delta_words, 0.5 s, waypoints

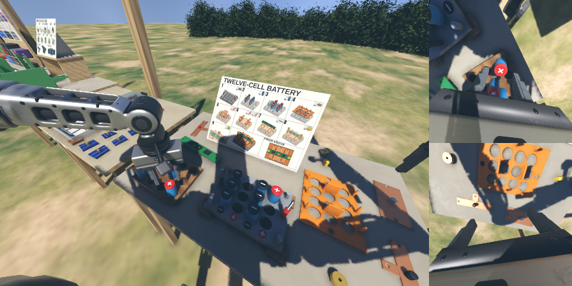R 462 277 166, 0 100 0, 8 0 100, 110. L -138 354 253, 0 100 0, -97 0 -26, 50. Base. Head 12 41. Camera 459, 0 65 76, 100 0 0

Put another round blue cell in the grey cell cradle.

R right 0 tipaway 0 L left 1 down 40 cw 1 B499500500
